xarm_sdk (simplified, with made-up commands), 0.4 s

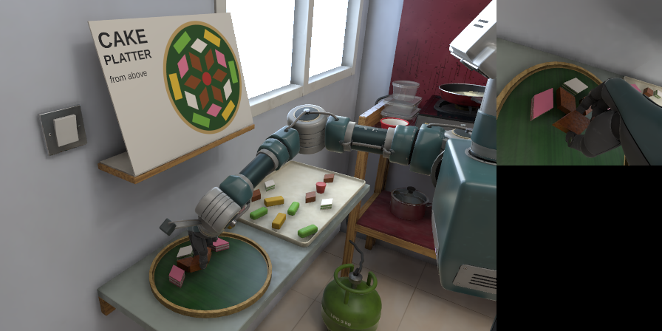R 602 9 67, 0 0 -100, 70 -72 0, 17, tips 15 25 125, 15 70 125, 7 45 64, -10 42 58, -21 41 52. Base. Camera 238 673 666, 31 -85 -42, -94 -34 1
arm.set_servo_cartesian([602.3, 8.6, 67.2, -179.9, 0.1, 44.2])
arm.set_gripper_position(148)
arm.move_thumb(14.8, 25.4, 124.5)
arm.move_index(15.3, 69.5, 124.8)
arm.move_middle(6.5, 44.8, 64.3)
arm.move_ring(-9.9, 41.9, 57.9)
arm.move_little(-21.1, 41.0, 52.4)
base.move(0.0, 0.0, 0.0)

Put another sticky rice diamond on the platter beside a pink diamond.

arm.set_servo_cartesian([605.5, 21.3, 55.3, -179.9, -0.1, 44.3])
arm.set_gripper_position(16)
arm.move_thumb(16.8, 33.4, 122.5)
arm.move_index(16.1, 62.2, 123.4)
arm.move_middle(6.5, 44.9, 64.4)
arm.move_ring(-9.9, 42.4, 57.3)
arm.move_little(-20.8, 41.0, 52.4)
base.move(-0.1, 0.2, 0.0)
